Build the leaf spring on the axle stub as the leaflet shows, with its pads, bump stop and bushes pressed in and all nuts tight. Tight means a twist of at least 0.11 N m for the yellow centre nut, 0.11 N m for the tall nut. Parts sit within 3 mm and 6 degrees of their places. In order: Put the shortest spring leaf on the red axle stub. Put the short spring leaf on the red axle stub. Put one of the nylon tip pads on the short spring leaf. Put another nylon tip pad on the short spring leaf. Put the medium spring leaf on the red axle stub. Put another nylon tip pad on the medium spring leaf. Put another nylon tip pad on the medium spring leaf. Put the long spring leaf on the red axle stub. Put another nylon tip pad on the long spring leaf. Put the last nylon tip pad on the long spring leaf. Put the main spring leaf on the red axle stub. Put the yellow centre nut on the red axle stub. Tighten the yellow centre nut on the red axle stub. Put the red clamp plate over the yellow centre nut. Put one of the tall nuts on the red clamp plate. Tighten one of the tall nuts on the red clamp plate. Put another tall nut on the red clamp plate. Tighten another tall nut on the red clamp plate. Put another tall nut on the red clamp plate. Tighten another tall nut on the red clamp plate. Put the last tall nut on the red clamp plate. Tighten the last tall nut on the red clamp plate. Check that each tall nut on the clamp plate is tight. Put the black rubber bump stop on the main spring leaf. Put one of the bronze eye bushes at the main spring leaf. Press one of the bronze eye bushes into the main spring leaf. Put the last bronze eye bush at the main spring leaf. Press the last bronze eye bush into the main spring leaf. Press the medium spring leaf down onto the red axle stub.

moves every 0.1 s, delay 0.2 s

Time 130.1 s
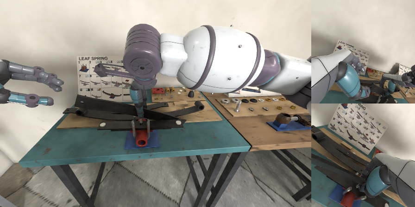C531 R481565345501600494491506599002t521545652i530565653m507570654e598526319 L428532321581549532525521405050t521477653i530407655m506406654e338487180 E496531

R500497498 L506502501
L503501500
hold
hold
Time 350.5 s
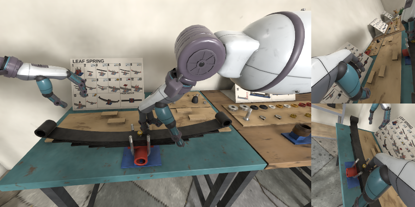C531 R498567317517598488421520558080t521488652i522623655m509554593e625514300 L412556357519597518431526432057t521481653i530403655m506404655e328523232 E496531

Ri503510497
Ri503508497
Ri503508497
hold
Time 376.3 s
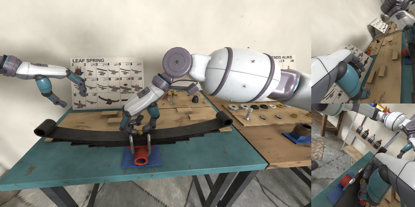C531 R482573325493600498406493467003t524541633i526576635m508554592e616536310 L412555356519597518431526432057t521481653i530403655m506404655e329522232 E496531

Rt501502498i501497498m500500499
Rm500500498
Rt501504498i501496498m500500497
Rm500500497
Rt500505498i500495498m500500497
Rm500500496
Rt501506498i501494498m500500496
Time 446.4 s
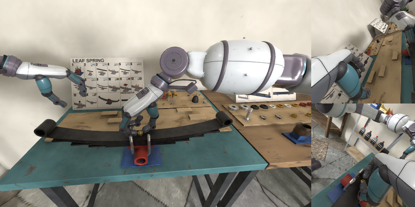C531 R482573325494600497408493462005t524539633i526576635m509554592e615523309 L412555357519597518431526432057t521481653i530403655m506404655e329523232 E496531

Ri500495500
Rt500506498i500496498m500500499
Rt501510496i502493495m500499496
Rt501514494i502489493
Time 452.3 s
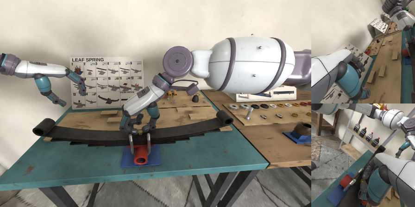C531 R482572325493600498403493476002t524541633i527573635m509554588e618520307 L412554356519596518431526432057t521481653i530403655m506404655e329522232 E496531

R501500499500519500500t502508497
R501500499500519501500t502509496i501492496m500500499e507480488
R501500499501519501500m500500499
R501500499501519500500
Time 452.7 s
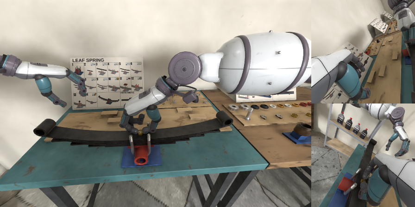C531 R482573325493600499400493503002t524541633i527573635m509555586e622513302 L412555356519597518431526432057t521481653i530403655m506404655e329522232 E496531

R501500499500518500500t502511495i502490495m500500498e502488494
R501500499500511500500
hold
Rt503512494i502489494m500500499
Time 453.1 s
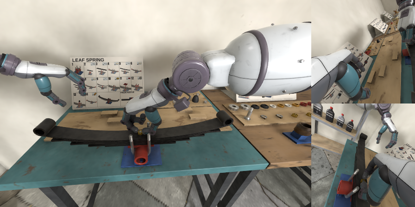C531 R483572325493600501405493530002t523542633i527573635m509555584e623505299 L412554356519596518431526432057t521481653i530403655m506404655e329522232 E496531

hold
Rt502510496i502491496
Rt501503499i501497499
Rt500499500i500501500m500500501
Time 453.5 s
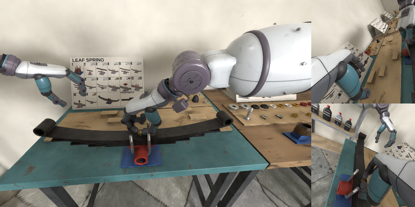C531 R483572325493600502405493530002t524542633i527573635m509555583e623505298 L412555356519597518431526432057t521481653i530403655m506404655e329522232 E496531

hold
Rt500498500
Rt500498500i500502500
Rt500498500i500502500
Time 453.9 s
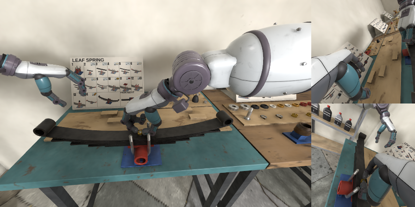C531 R483572325493600502405493530002t524541633i527574636m509555584e623505298 L412555356519597518431526432057t521481653i530403655m506404655e329522232 E496531

Ri500502500
R500500500500499500500m500500504
R500500500500493500500m500500506
R500500500500486500500m499500507
R499500500500482500500
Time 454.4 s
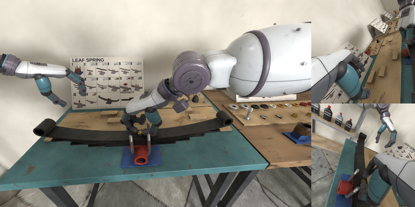C531 R483572325493600502404493528006t524539633i527576636m509554586e623505299 L412554356519596518431526432057t521481653i530403655m506404655e329522232 E496531

R499500501500481500500m500500503
R499500501500480500500
R499500500499481500500i499500500m500500501e493516510
R499500500499481500500
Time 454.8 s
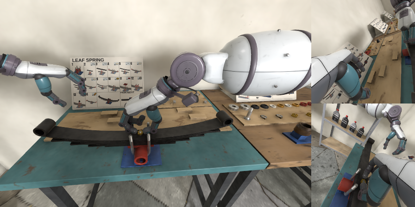C531 R482572325493600501400493503006t524539633i527577636m509554592e623512301 L412555356519597518431526432057t521481653i530403655m506404655e329522232 E496531

R499500500500481500500
R499501501500481500500e488513512
R500501501499482499500
R499500501499489499500
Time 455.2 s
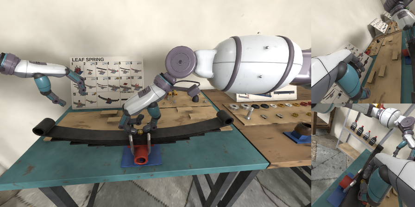C531 R482571324493600499404492475006t524539633i526577636m508554593e620518305 L412554356519597518431526432057t521481653i530403655m506404655e329522232 E496531

hold
Rt500501500
R500500500500500500500t500501500
R500500500
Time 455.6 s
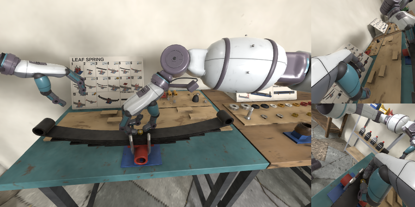C531 R482572324494600497408493462006t524539633i526577636m508554593e616521309 L412554356519597518431526432057t521481653i530403655m506404655e329522232 E496531

Rt500502500i500498500
Rt500501500i501495500
Rt500500499i501495500
Rt500499500i501495500
Rt500502499i500498498
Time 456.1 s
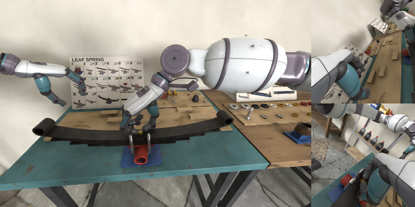C531 R482572325493600497408493462004t524540633i527575636m508554593e616521309 L412554356519597518431526432057t521481653i530403655m506404655e329522232 E496531

Rt501508497i501493495m500500497
Rt501515494i502488492m500499496
Rt502515493i503485491
Ri503485492m500500496
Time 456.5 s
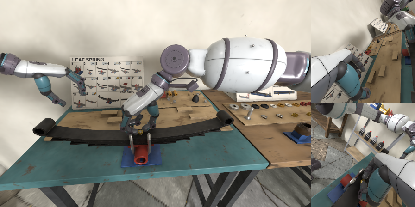C531 R482572324493600497408493462003t524540633i527573636m508554592e616521309 L412554356519596518431526432057t521481653i530403655m506404655e329522232 E496531

Rt501515493i503484491m500500496
R501500500500501500500t500516493m500500496
R501500500500508500500t500514494i503485492m500500496
R501500500500515500500t499510496i502489494m500500496
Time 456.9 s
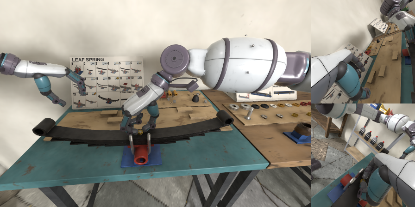C531 R482572325494600497408493462002t526541633i527574636m508554587e616521309 L412554356519597518431526432057t521481653i530403655m506404655e329522232 E496531

R501500499500518500500t499509496m500500496e513485488
R501501499500519500500t500511495i503487493m500500496
R501501499500519500500t501512494i503486492m500501497
R501501499500519500500t501514493i503484491
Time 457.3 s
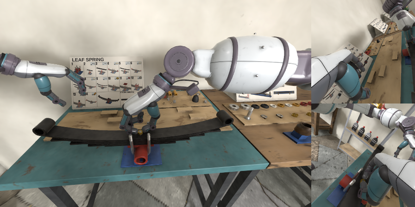C531 R482572325493600498402493479001t525542633i527574636m508554582e619518306 L412554356519596518431526432057t521481653i530403655m506404655e329522232 E496531

R501501499501519500500t501516492i503483490m500502499e508479488
R501501498501519500500t501517491i504482489
R501501497500519500500
R500501497500518501500e501480492
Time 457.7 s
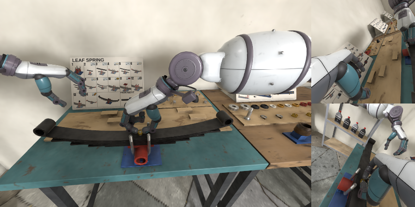C531 R482572325493600500400493507001t525542633i527573636m508555579e622511301 L412554356519596518431526432057t521481653i530403655m506404655e329522232 E496531

R500501497500512501500
hold
hold
hold
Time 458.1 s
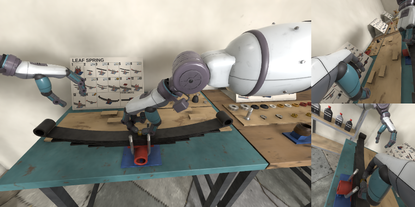C531 R483573325493600502405493530002t525542633i527573636m508556578e623504298 L412555356519596518431526432057t521481653i530403655m506404655e329522232 E496531

Rt501512494i503486493
Rt500504498i501495498
Rt500499500i500501500
hold
Rt501498500
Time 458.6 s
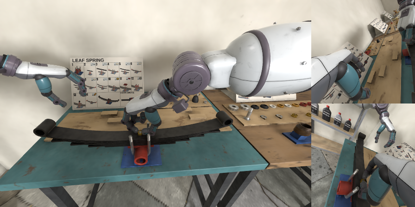C531 R483573325493600502405493531002t524542633i527574636m508556578e623504298 L412555356519597518431526432057t521481653i530403655m506404655e329522232 E496531

R500500500i499502500
Rt500497500i499503500
Rt500499500m500499506
Ri500502499m500498509
